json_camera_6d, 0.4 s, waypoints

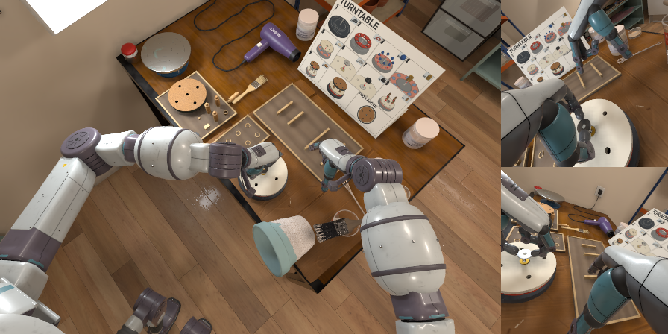R 220 -1 892, -16 37 91, -21 -92 34, 85, tips 21 -14 152, 21 130 153, 9 54 93. L 43 4 916, 1 34 94, -77 60 -21, 13, tips 24 -34 134, 26 -79 135, 8 -55 84. Base. Camera 1695, -1 -34 -94
{"right": {"position": [0.220, -0.001, 0.892], "rotation": [-0.965, 0.140, -0.221, -0.211, -0.917, 0.337], "gripper": 0.085, "thumb": [0.021, -0.014, 0.152], "index": [0.021, 0.130, 0.153], "middle": [0.009, 0.054, 0.093]}, "left": {"position": [0.043, 0.004, 0.916], "rotation": [0.633, 0.726, -0.269, -0.774, 0.598, -0.207], "gripper": 0.013, "thumb": [0.024, -0.034, 0.134], "index": [0.026, -0.079, 0.135], "middle": [0.008, -0.055, 0.084]}, "base": [0.000, 0.000, 0.000]}

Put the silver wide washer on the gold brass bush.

{"right": {"position": [0.220, -0.001, 0.892], "rotation": [-0.965, 0.140, -0.221, -0.211, -0.917, 0.337], "gripper": 0.085, "thumb": [0.022, -0.013, 0.152], "index": [0.021, 0.130, 0.153], "middle": [0.009, 0.054, 0.093]}, "left": {"position": [0.041, 0.008, 0.920], "rotation": [0.633, 0.726, -0.268, -0.774, 0.598, -0.207], "gripper": 0.009, "thumb": [0.024, -0.037, 0.132], "index": [0.026, -0.076, 0.134], "middle": [0.008, -0.055, 0.085]}, "base": [0.000, 0.000, 0.000]}
